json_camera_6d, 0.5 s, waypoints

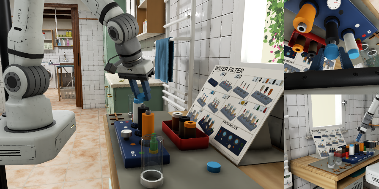R 2 3 718, 25 84 49, -80 -11 59, 33. Base. Camera 309, 0 -98 -18
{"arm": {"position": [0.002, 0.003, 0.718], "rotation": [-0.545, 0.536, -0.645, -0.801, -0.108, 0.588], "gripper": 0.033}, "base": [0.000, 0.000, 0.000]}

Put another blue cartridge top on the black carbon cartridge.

{"arm": {"position": [-0.001, 0.015, 0.722], "rotation": [-0.547, 0.535, -0.644, -0.801, -0.111, 0.588], "gripper": 0.023}, "base": [0.000, 0.000, 0.000]}
